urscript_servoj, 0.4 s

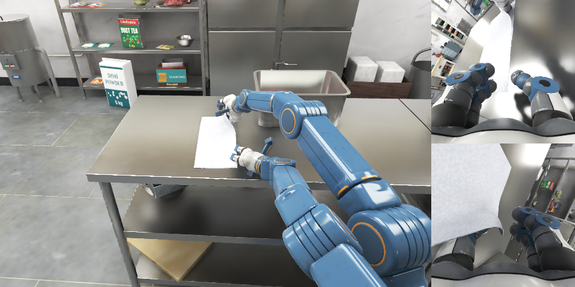R joints 66 52 -1 41 14 15 -27, 366 -903 48, 43 -69 -58, 34 -47 82, 23, tips 0 -25 116, 15 21 117, -15 21 117. L joints -61 95 30 47 50 -29 -31, 293 -593 42, 46 -80 -37, -78 -17 -60, 22, tips 0 23 116, 15 -21 117, -15 -21 117. Torso joints 95. Camera 316 199 635, 7 -82 -56, -100 -7 -2
servoj([1.1433, 0.9125, -0.0243, 0.7141, 0.2527, 0.2606, -0.4714]) # right
rq_move(203) # right
set_thumb([0.000, -0.025, 0.116]) # right
set_index([0.015, 0.021, 0.117]) # right
set_middle([-0.015, 0.021, 0.117]) # right
servoj([-1.0646, 1.6610, 0.5280, 0.8185, 0.8678, -0.4989, -0.5412]) # left
rq_move(207) # left
set_thumb([0.000, 0.023, 0.116]) # left
set_index([0.015, -0.021, 0.117]) # left
set_middle([-0.015, -0.021, 0.117]) # left
set_torso([0.095])

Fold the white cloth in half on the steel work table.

servoj([1.0734, 0.6485, -0.0670, 1.1356, 0.2895, 0.0804, -0.3811]) # right
rq_move(132) # right
set_thumb([0.000, -0.041, 0.116]) # right
set_index([0.015, 0.040, 0.117]) # right
set_middle([-0.015, 0.039, 0.117]) # right
servoj([-0.9157, 1.4534, 0.5931, 1.2091, 0.7932, -0.5801, -0.4238]) # left
rq_move(134) # left
set_thumb([0.000, 0.040, 0.116]) # left
set_index([0.015, -0.039, 0.117]) # left
set_middle([-0.015, -0.039, 0.117]) # left
